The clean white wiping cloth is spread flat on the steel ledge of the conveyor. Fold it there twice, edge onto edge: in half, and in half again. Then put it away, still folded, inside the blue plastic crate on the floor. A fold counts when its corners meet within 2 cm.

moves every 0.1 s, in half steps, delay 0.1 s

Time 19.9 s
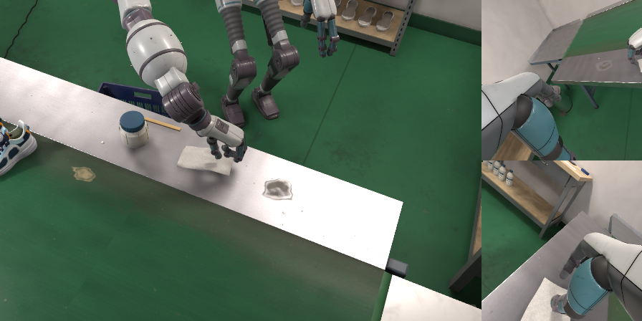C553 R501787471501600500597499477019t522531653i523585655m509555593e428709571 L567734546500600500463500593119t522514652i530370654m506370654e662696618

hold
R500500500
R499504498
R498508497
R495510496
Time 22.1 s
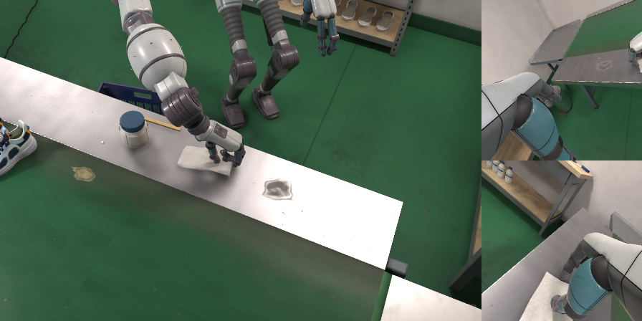C553 R500791470500600499597500477019t521531653i523585655m509555593e429711571 L567733546500600500463500593119t522514652i530370654m506370654e662696618

hold
R499514498
Rt500499500
R499514498502498499500
hold
R500514500500500500500
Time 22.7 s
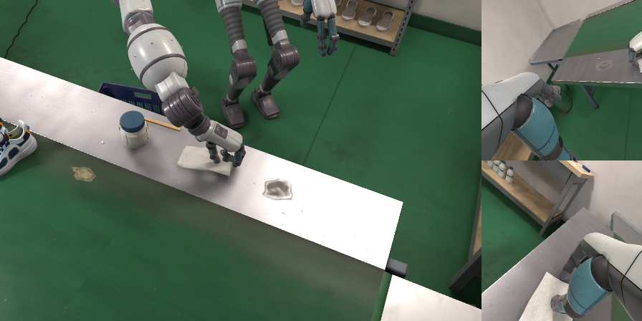C553 R500791470500600500597500477019t522530653i523585655m509555593e430711570 L567734546500600500463500593119t522514652i530370654m506370654e662696618

hold
hold
Rt500502500i500499500
Rt500505500i500495500
hold
Rt500505500i501495500
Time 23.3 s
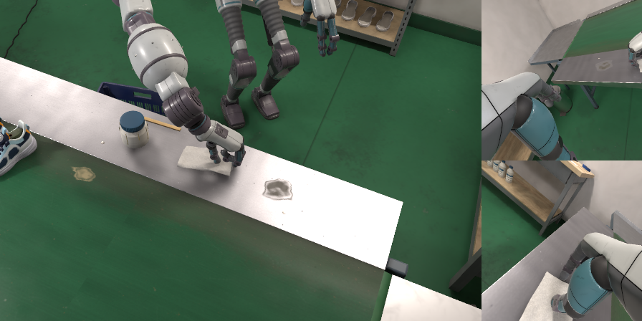C553 R501791470499600500597501477016t521532653i523583655m509555593e429710570 L567733546500600500463500593119t522514652i530370654m506370654e662696618

Rt500505500i501494500
hold
Rt500505500i500494500
R497514500t501505500i501493500
Rt501505500i501493500
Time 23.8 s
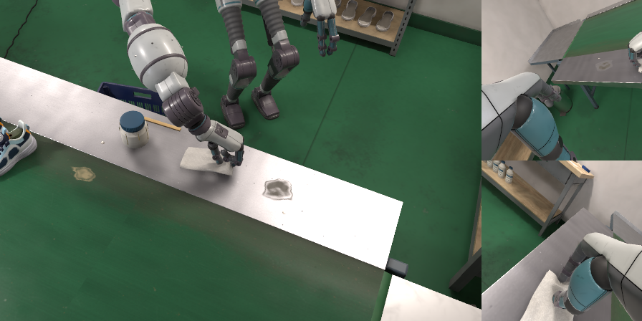C553 R501791470500600500597500477006t521539653i523578656m509555593e429711570 L567733546500600500463500593119t522514652i530370654m506370654e662696618

Rt500505500i501492499
Rt500505500i501490499
Rt500505500i501491499
Rt500505500i501492499
Rt500505500i501492499
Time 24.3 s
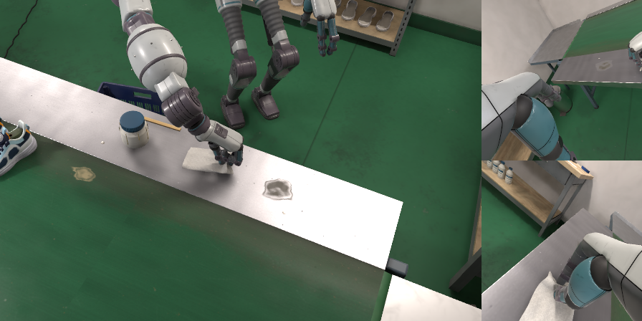C553 R501791470501600500597499477000t521546653i524569656m509555593e429711571 L567733546500600500463500593119t522514652i530370654m506370654e662696618

Rt500505500i501493499
Rt500505498i501493498
Rt502515495i503483494m500500497
Rt503523491i505474490m500499496
Rt503527490i505472488m500500496
Rm500500496
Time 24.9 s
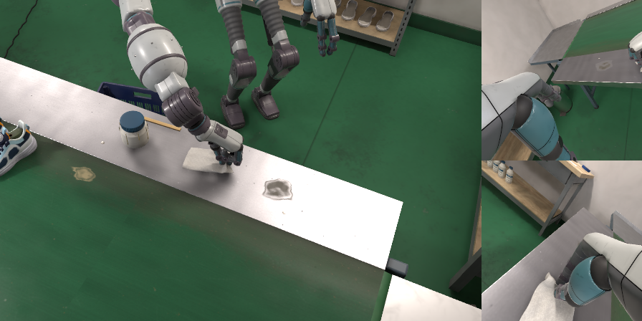C553 R501791470500600500597500477000t521548654i525566655m509554589e429711570 L567733546500600500463500593119t522514652i530370654m506370654e662696618

Rm500500496
Rm500500496
Rm500500496
R497510500t502524490i504474489m500500496
R493488500t502521492i503478491m500500496
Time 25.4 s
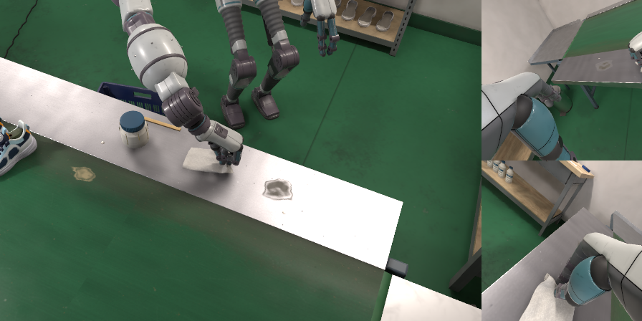C553 R500791470500600500597500477000t522548654i526566656m509555583e429711570 L567733546500600500463500593119t522514652i530370654m506370654e662696618

R485464504t502518493i503480492
R470446507t501516494i501482493m500501498
R456442511502502499500t501515495i499484494m500501498
R441456512t503514496i501485495
R434478512502500503500
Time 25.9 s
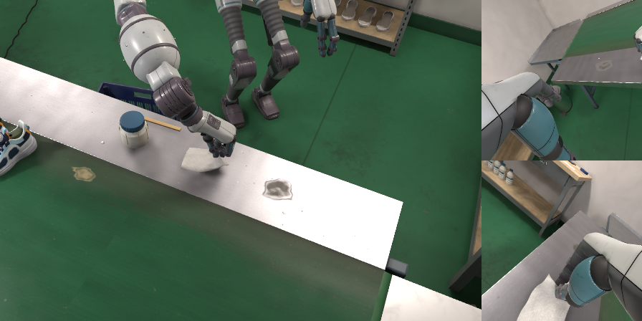C553 R493780472500600500597500476000t519548653i525565655m509556579e422707576 L567733546500600500463500593119t522514652i530370654m506370654e662696618

R438508511504500515500t503514496
R453528508505500524500t503515496
R469542506506500518500
R480546503
R487532502
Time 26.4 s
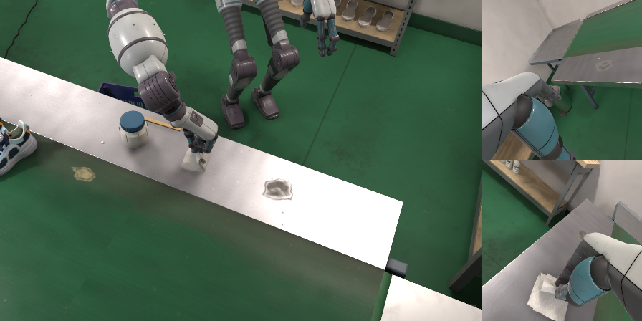C553 R480783475489599503596512476000t519548654i525565655m509556578e421706577 L567734546500600500463500593119t522514652i530370654m506370654e662696617

hold
hold
hold
hold
R502500499500502503500
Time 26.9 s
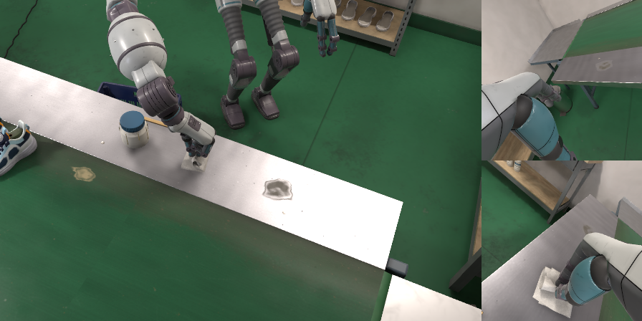C553 R478787475488599504596512476000t519548654i526565655m509556578e421707577 L567734546500600500463500593119t522514652i530370654m506370654e662696618

R508486497500510503500
R518472494498516501500
R521476494498512501500
R519490496
R506516498
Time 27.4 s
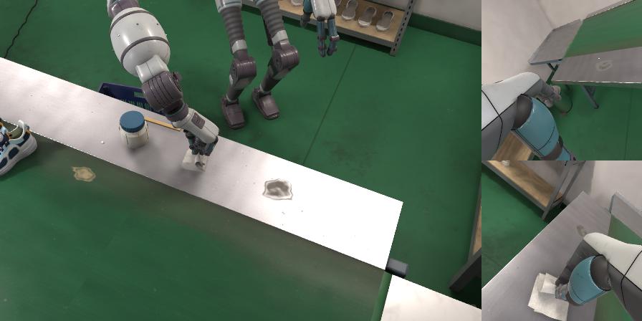C553 R482783474487599504594514468000t519548654i526565655m509556578e421704577 L567733546500600500463500593119t522514652i530370654m506370654e662696618

R494532499
R491524502
hold
R500498500
hold
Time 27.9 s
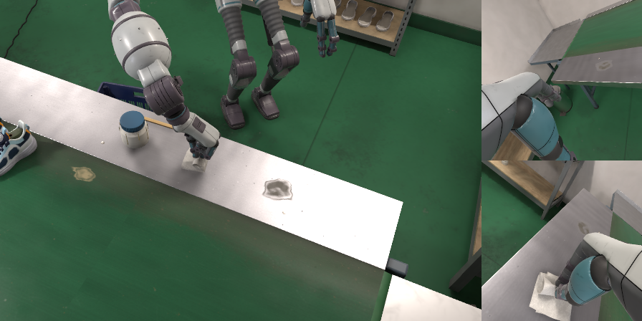C553 R481787474487599504594514468000t519548654i526565655m509556578e421706577 L567734546500600500463500593119t522514652i530370654m506370654e662696618

hold
R510486497
R521470494500502497500
R532462493
R538468494
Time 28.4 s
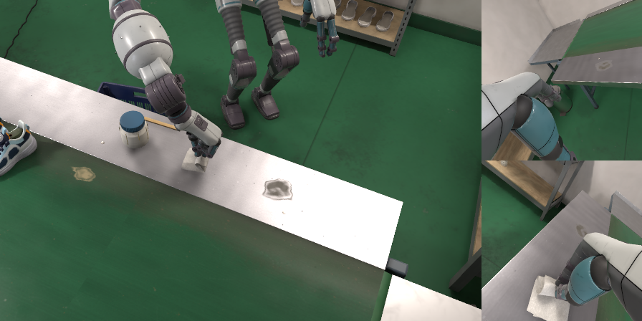C553 R484783473488599504594513467000t519548654i526565655m509556578e423704576 L567734546500600500463500593119t522514652i530370654m506370654e662696618

R540486493
R531506494
R502518499
R471522505
R456524508
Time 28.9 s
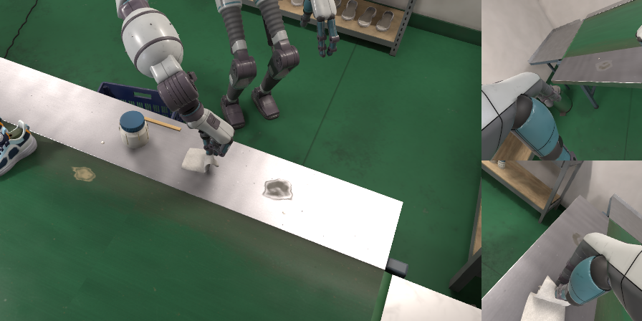C553 R489783472488599504594513467000t519548654i526565655m509556578e425704574 L567734546500600500463500593119t522514652i530370654m506370654e662696618

R457524510
R459520509
R462514506
R478508504
hold
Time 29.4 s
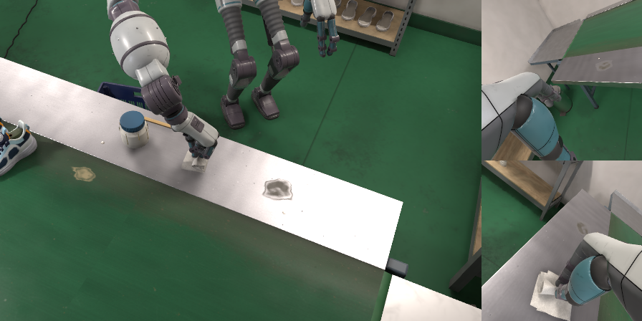C553 R479788474488599504594512467000t519548654i526565655m509556578e420706578 L567734546500600500463500593119t522514652i530370654m506370654e662696618

R500500500
hold
R502498499
R513486498
R528474497501498502500
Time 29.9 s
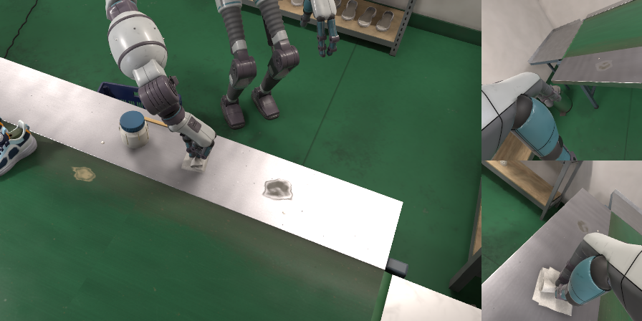C553 R478788474488599504594513467000t519548654i526565655m509556578e420706578 L567734546500600500463500593119t522514652i530370654m506370654e662696617

R536466495
R540468493
R544476492
R546486491
R543498490
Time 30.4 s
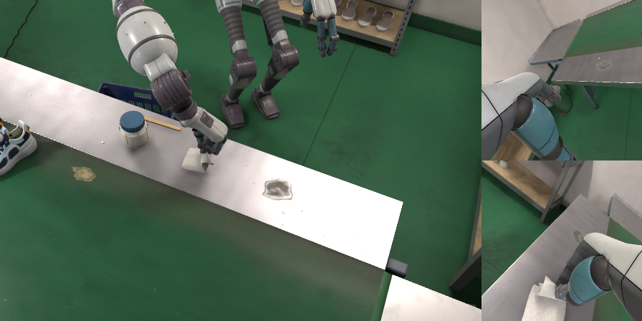C553 R489780472487599505594513468000t519548654i526565655m509556578e427702574 L567734546501600500463500593119t522514652i530370654m506370654e662696617

R535508493
R520508497
hold
hold
hold
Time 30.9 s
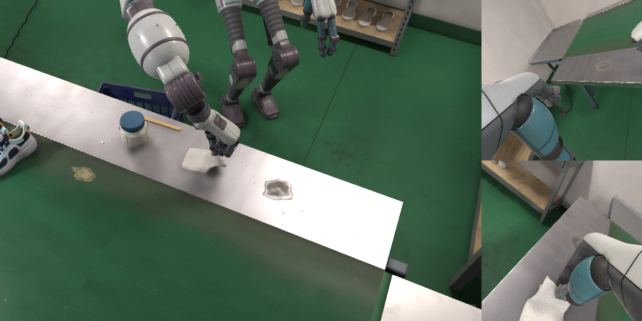C553 R495781471487599505594514468000t519548654i526565655m509556578e430702572 L567734546500600500463500593119t522514652i530370654m506370654e662696618

hold
R497502500
R482504503
R465506507499502498500
R459514509
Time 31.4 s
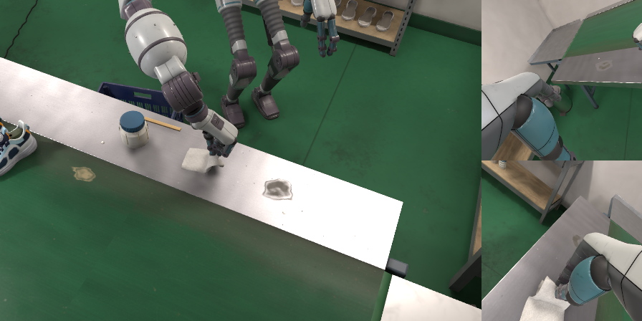C553 R491781472488599504594513468000t519548654i526565655m509556578e427703573 L567734546500600500463500593119t522514652i530370654m506370654e662696617

R459524509
R465530507
R471526505
R482516503
hold
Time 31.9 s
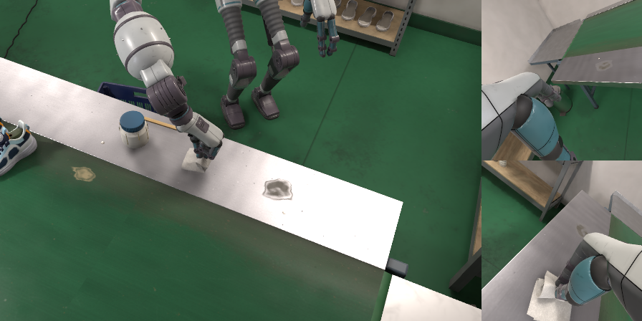C553 R483788473488599504594512467000t519548654i526565655m509556578e422706576 L567734546500600500463500593119t522514652i530370654m506370654e662696618

hold
hold
R513488498500498503500
R528474494
R540470493
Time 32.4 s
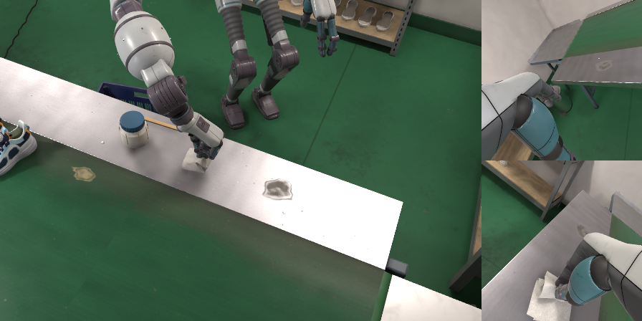C553 R486785473487599504594513468000t519548654i526565655m509556578e424704575 L567734546501600500463500593119t522514652i530370654m506370654e662696617

R543476490
R547490489
R547504489
R537518492
R525524496
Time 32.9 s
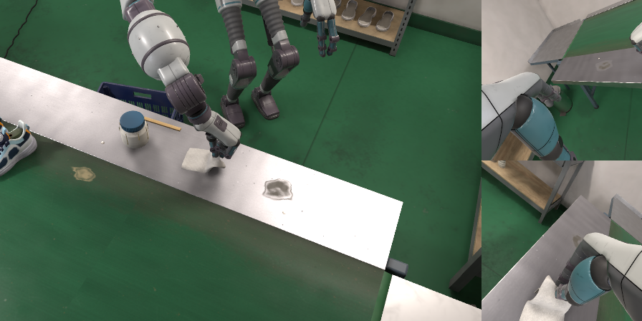C553 R497783470487599504594514468000t519548654i526565655m509556578e431703571 L567734546500600500463500593119t522514652i530370654m506370654e662696617

R512518499
hold
hold
hold
R492486503496500488500
R485474504492500476500
